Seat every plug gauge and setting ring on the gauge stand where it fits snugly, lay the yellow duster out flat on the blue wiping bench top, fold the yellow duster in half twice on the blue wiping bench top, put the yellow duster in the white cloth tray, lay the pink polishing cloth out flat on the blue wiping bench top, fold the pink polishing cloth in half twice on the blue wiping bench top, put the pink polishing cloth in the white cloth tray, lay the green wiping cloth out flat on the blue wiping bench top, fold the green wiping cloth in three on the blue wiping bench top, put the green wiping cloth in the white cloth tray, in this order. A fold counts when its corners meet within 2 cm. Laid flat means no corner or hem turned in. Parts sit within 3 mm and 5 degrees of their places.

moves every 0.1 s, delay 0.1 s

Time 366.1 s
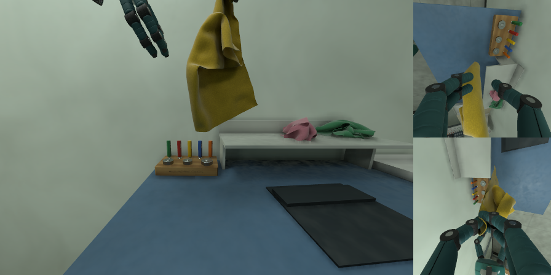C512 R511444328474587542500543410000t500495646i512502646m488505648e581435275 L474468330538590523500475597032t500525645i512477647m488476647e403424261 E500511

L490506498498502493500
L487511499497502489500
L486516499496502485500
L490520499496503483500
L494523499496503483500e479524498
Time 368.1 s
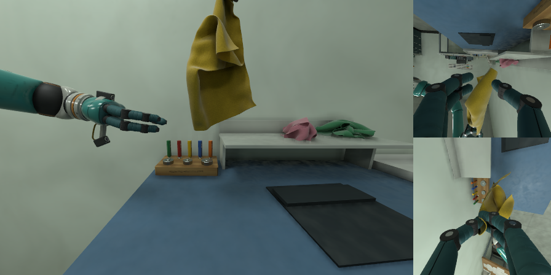C512 R511444328474587542500543410000t500495646i512502646m488505648e581435275 L469507329598521500500500600032t500525645i512477647m488476647e381477264 E500511

hold
hold
hold
hold
hold
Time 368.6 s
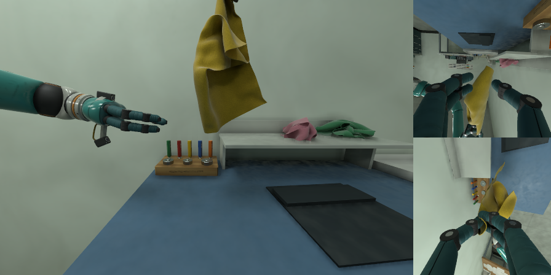C512 R511444328474587542500543410000t500495646i512502646m488505648e581435275 L469508329598521500500500600032t500525645i512477647m488476647e381477264 E500511

hold
hold
hold
hold
hold
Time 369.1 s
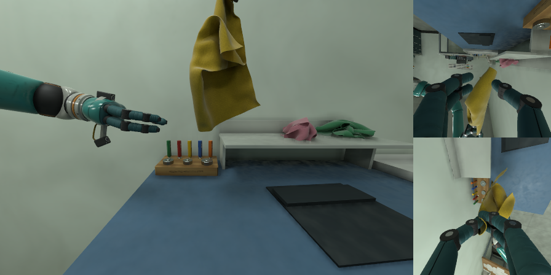C512 R511444328474587542500543410000t500495646i512502646m488505648e581435275 L469508329598521500500500600032t500525645i512477647m488476647e381477264 E500511

hold
hold
hold
hold
hold
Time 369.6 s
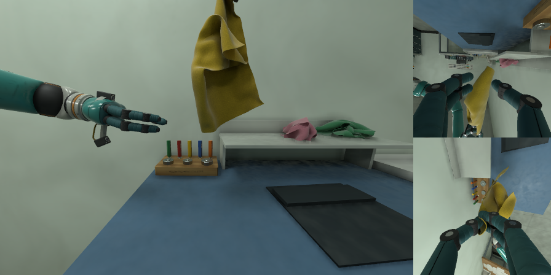C512 R511444328474587542500543410000t500495646i512502646m488505648e581435275 L469508329598521500500500600032t500525645i512477647m488476647e381477264 E500511

hold
hold
hold
hold
hold
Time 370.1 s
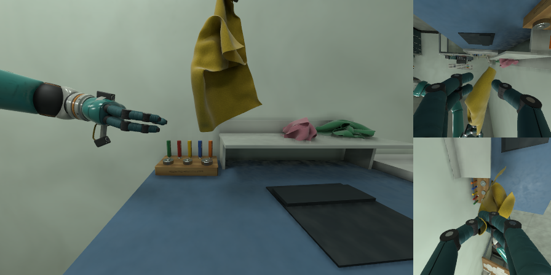C512 R511444328474587542500543410000t500495646i512502646m488505648e581435275 L469508329598521500500500600032t500525645i512477647m488476647e381477264 E500511

hold
hold
hold
hold
hold
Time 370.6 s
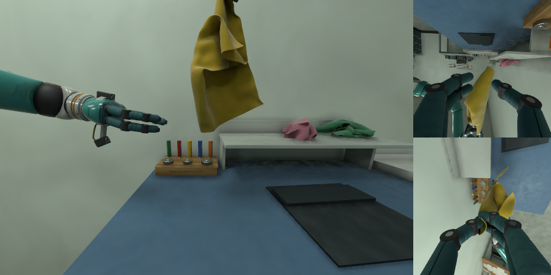C512 R511444328474587542500543410000t500495646i512502646m488505648e581435275 L469508329598521500500500600032t500525645i512477647m488476647e381477264 E500511

hold
hold
hold
hold
E500497
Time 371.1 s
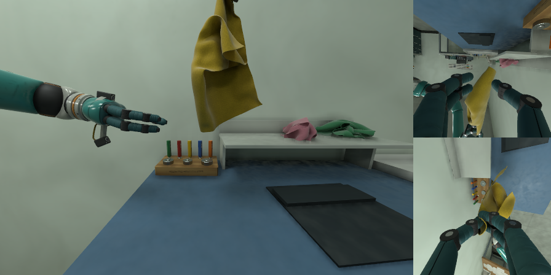C512 R511444328474587542500543410000t500495646i512502646m488505648e581435275 L469508329598521500500500600032t500525645i512477647m488476647e381477264 E500511

E500481
E500461
E500451
E500461
hold
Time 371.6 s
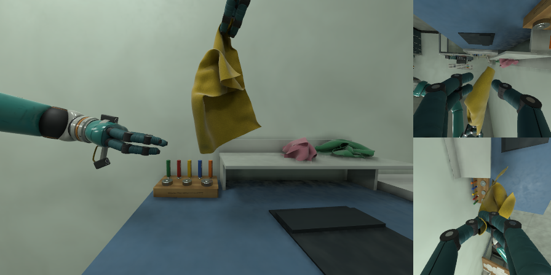C504 R514449327475587542499543410000t500495646i512502646m488505648e583440273 L473513328598521499501500600032t500525645i512477647m488476647e383482264 E500502

hold
hold
hold
hold
hold
R499501501499503501500 L499499499501499500500t500497500i500502500m500503500
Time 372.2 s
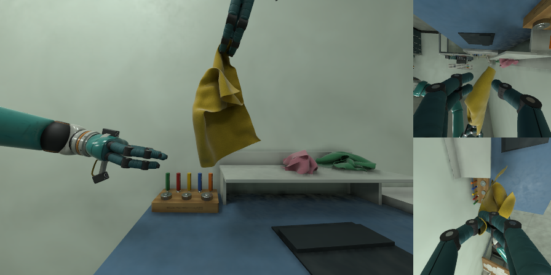C500 R511449328474587541500543410000t500495646i512502646m488505648e582440277 L470512330598521501499500600032t500525645i512477647m488476647e382482264 E500500

R497501501498505502500 L499497499503497500500t500498500m500502500
R495502502497508504500 L499496498505495501500t500493498i500506498m500506498
R494503503497511505500 L498496498506494501500t500498500i500502500m500502500
R495503504496512505500 L497495497506493500500t500494499i500505499m500505499
R495503504496512505500 L497494497507492500500t500499500i500501500m500500501
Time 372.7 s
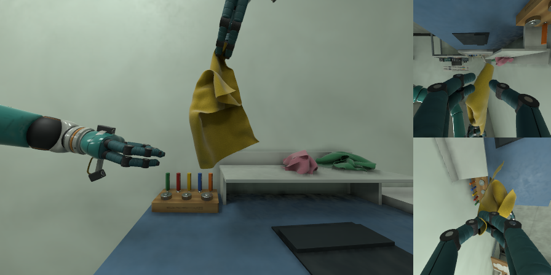C500 R509450330474588541483537409000t500495646i512502647m488505648e579440277 L469510329597521512490491599022t500520645i512481646m488480646e377480258 E500500

R494503504496512506500 L498494497507492501500t500502501i500498501m500499501
R494502503497512506500t500517491 L499494497506493501500i500497501
R494502504497512506500 L500494498507493500500
R494502504496512506500 L499495498507492500500m500499500
R494503504496512505500 L498496497507492500500
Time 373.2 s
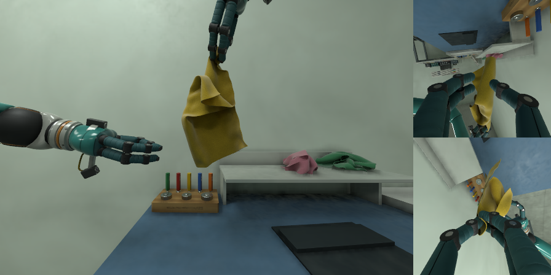C500 R506451332474588540461529412000t500495646i512502647m488505647e577440278 L469507328594520527477479595025t500522645i512479647m488480647e373479253 E500500

R493502504496512505500 L498495497507493501500
R493502504497512506500 L498495498507493501500
R494502504497512506500 L498494499507492500500
R494503505496512505500 L499494499507492500500
R494503505496513505500 L499494498507492500500
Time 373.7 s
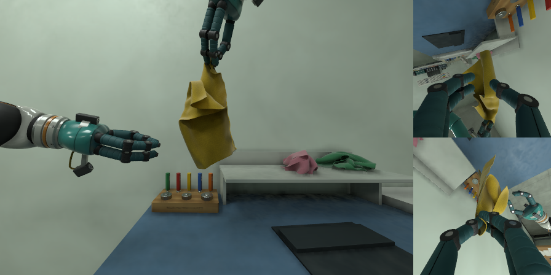C500 R502453334474588540438517423000t500495646i512502647m488505647e572440279 L467504327589516544463466587025t500522646i512479647m488479647e369480245 E500500

R494503504496512506500 L499494499506493500500
R494503504496512506500 L500495499506493501500
R494503505496512505500 L501495499507492501500
R494504504497512505500 L502494500507492500500
R494504504497512505500 L502494501507493500500
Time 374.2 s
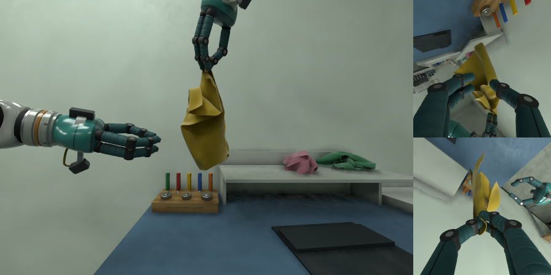C500 R499454337474588539421504439000t500496646i512503647m488505647e569440280 L467501327581511557452456576025t500522646i512479647m488479647e367485242 E500500

R495505505496513506500 L504494502507493500500
R495504505496513506500 L505494502507492500500
R495504505496512505500 L504494502507492500500
R495503504496512505500 L503494502507492501500
R495504504496512505500 L503494502507493501500
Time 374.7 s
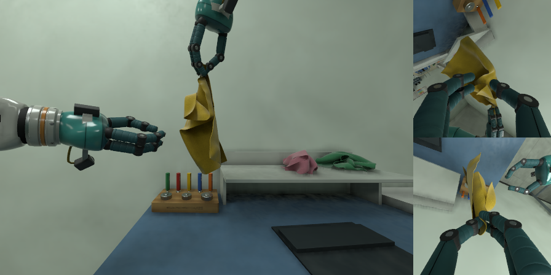C500 R496456339475589538410493456000t500496646i512503647m488504647e566441281 L469498328573504568444447563025t500522646i512479647m488479647e367493242 E500500

R495505505496512505500 L503494502507493500500e506521502
R494505506496512505500 L503493502507492500500
R494505506496512506500 L503493503507492500500
R495505505496512506500 L504494503507492500500
R495504505496513505500 L504494503507492500500
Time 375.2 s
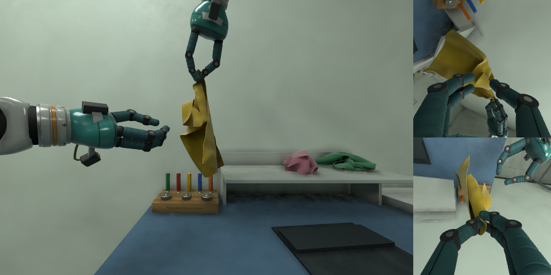C500 R493460342474589537404480481000t500496646i512503647m488504647e562442281 L470494330562494578436439546026t500522646i512479647m488479647e372504244 E500500

R495503504496513505500 L504493503507492501500
R495503504496512505500 L504493503507493501500
R496503505497511505500 L504494502506493501500
R496503504498509504500 L503496502505494500500
R497502503498507503500 L503497501504496500500
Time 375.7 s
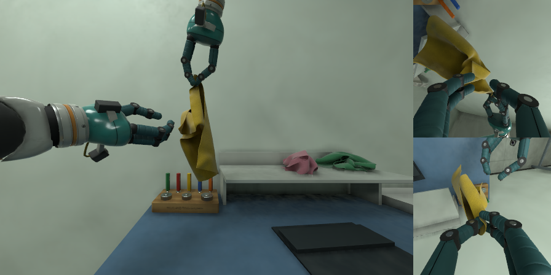C500 R491461344474589537404471503000t500496646i512503647m488504647e558443282 L472490332551485585432433530025t500522646i512479647m488479647e377512248 E500500

hold
R499500500
hold
hold
hold
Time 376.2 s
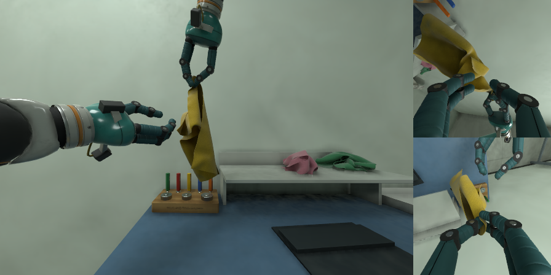C500 R490462344474589537405470506000t500496646i512503647m488504647e558443282 L472490332550484585431433527025t500522646i512479647m488479647e378513248 E500500

hold
hold
hold
hold
hold
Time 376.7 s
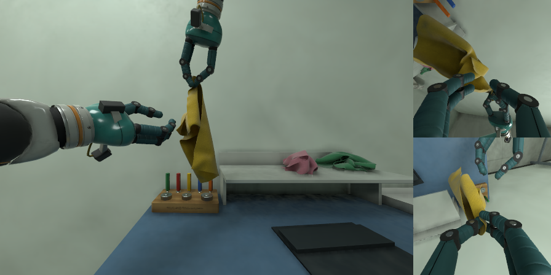C500 R490462344474589537405470506000t500496646i512503647m488504647e558443282 L472490332550484585431433528025t500522646i512479647m488479647e378513248 E500500

hold
hold
hold
hold
hold
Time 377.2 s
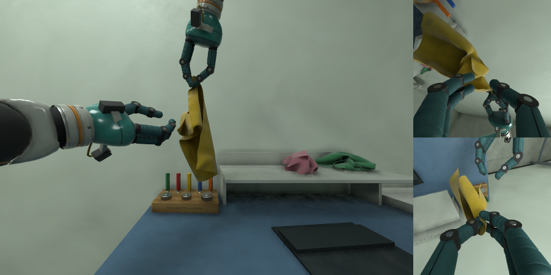C500 R490462344474589537405470506000t500496646i512503647m488504647e558443282 L472490332550484585431433528025t500522646i512479647m488479647e378513248 E500500

hold
hold
hold
hold
hold
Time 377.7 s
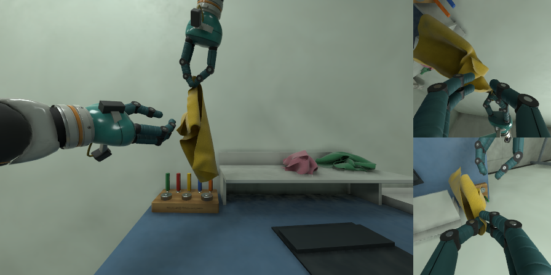C500 R490462344474589537405470506000t500496646i512503647m488504647e558443282 L472490332550484585431433528025t500522646i512479647m488479647e378513248 E500500

hold
hold
hold
hold
hold
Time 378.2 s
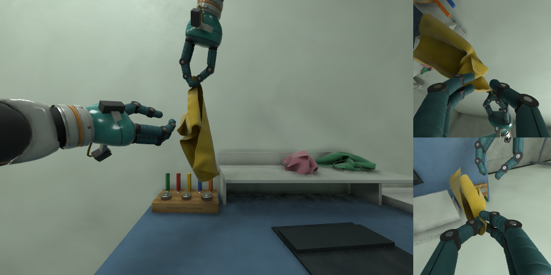C500 R490462344474589537405470506000t500496646i512503647m488504647e558443282 L472490332550484585431433528025t500522646i512479647m488479647e378513248 E500500

hold
hold
hold
hold
hold
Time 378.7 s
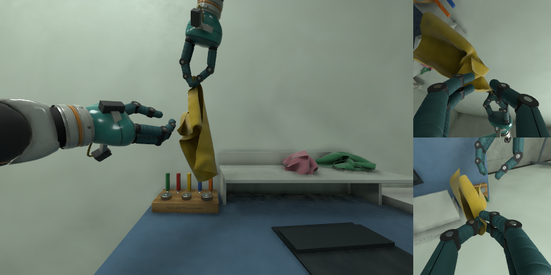C500 R490462344474589537405470506000t500496646i512503647m488504647e558443282 L472490332550484585431433528025t500522646i512479647m488479647e378513248 E500500

hold
hold
hold
hold
hold
L500501501499502498500t500497500i500503500m500503500
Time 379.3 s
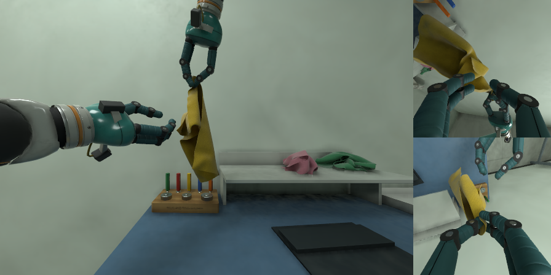C500 R490462344474589537405470506000t500496646i512503647m488504647e558443282 L472490332550484585431433528025t500522646i512479647m488479647e378513248 E500500

L501502502498504497500t500496499i500503499m500503499
L502504503496506495500t500498500i500502500m500502500
L503504504495507494500t500495499i500504499m500504499
L503504505495508493500t500501500i500499500m500499500
L503504504495508493500t500501500i500500501m500500501
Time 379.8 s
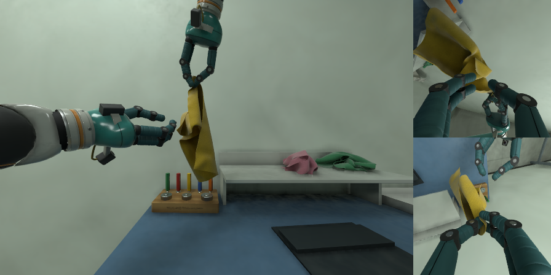C500 R490462344474589537405470506000t500496646i512503647m488504647e558443282 L473492333555485582429439536019t500518645i512482646m488482646e378514247 E500500

L502505504495508494500i500499501m500499501
L502504504495508494500
L502504505494508493500
L502504505494508493500
L502504505495508493500
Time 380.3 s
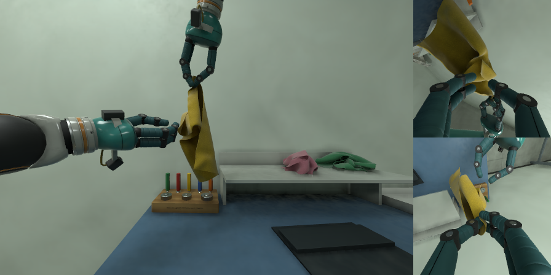C500 R490462344474589537405470506000t500496646i512503647m488504647e558443282 L475494335565485574429453552020t500519645i512482647m488482647e378516247 E500500

L503503504495508494500
L503503504496506495500
L502502503497505496500
hold
hold
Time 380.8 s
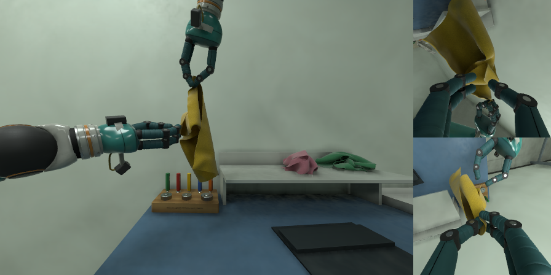C500 R490462344474589537405470506000t500496646i512503647m488504647e558443282 L476496337573483566433465565020t500519645i512482647m488482647e380517248 E500500

hold
hold
hold
L501500502
L502499504
L503498506
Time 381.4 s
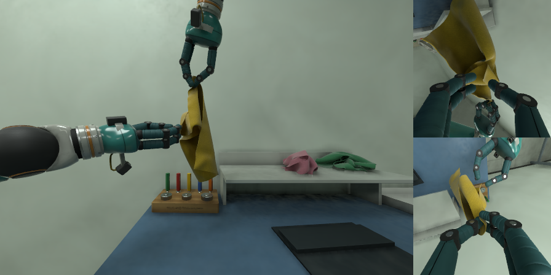C500 R490462344474589537405470506000t500496646i512503647m488504647e558443282 L477495338573483566433465565020t500519645i512482647m488482647e380517248 E500500

L504498508
L504498508
L504498508
L505498508
L505498508
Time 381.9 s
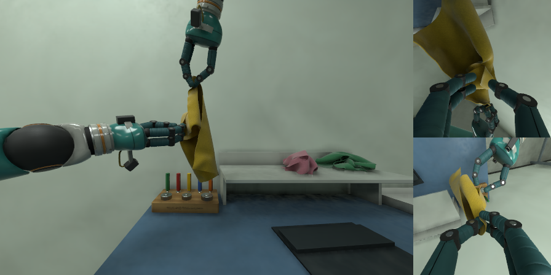C500 R490462344474589537405470506000t500496646i512503647m488504647e558443282 L479494342573483566433465565020t500519645i512482647m488482647e383516253 E500500

L504499507
L503500505
hold
L500499501
hold
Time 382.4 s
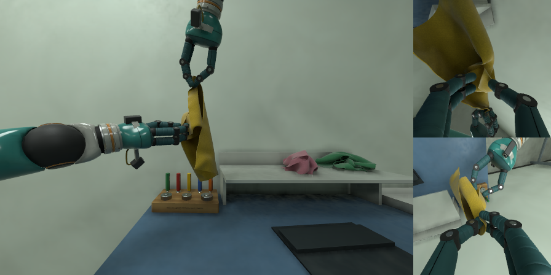C500 R490462344474589537405470506000t500496646i512503647m488504647e558443282 L480494345573483566433465565020t500519645i512482647m488482647e384515255 E500500

hold
hold
hold
hold
hold
